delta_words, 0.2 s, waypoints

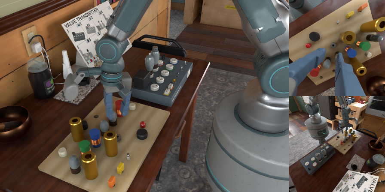R -112 560 657, -8 100 -2, -93 -8 -35, 33. Camera 696, 0 59 80, 100 0 0

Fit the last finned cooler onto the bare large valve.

R left 4 down 9 near 10 tipnear 1
